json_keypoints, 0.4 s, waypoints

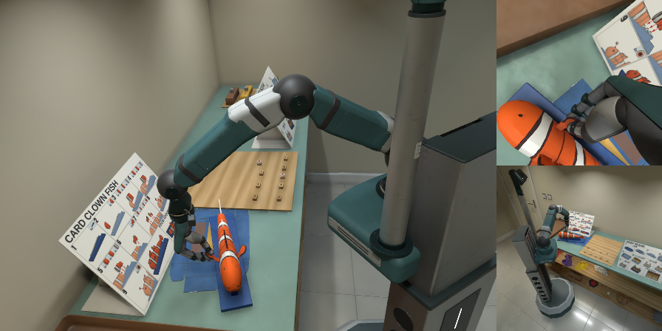R 259 500 930, -22 -62 -76, 24 72 -65, 0, tips 15 40 124, 24 52 125, 7 52 125. Base. Camera -453 681 1637, 77 -36 -52, -47 -88 -9
{"arm": {"points": [284.5, 574.0, 1020.5, 256.2, 492.9, 936.2, 261.0, 507.2, 923.1], "thumb": [15.1, 39.6, 123.7], "index": [24.2, 51.9, 125.3], "middle": [6.6, 51.9, 125.3]}, "base": [0.0, 0.0, 0.000]}

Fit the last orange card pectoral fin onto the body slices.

{"arm": {"points": [282.6, 566.9, 1014.0, 254.4, 485.6, 929.7, 259.3, 500.0, 916.6], "thumb": [15.9, 60.4, 114.8], "index": [20.9, 41.5, 120.6], "middle": [4.9, 40.7, 119.1]}}
